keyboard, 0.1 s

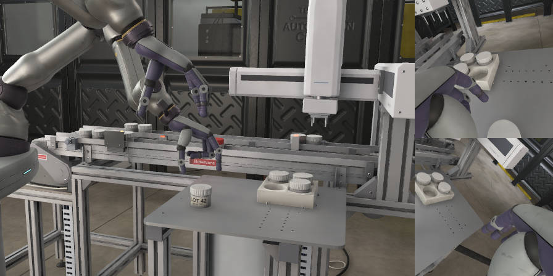R -71 98 851, 0 100 0, 100 0 9, 106, tips 16 -12 136, 28 115 137, 5 116 138, -18 116 134. L -14 278 1080, 12 94 -31, -96 3 -27, 48, tips 16 -3 137, 27 -99 138, 6 -36 98, -11 -30 88. Camera 378, 0 18 98, 100 -1 0

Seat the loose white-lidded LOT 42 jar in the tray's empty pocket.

L> f1 s1 x1
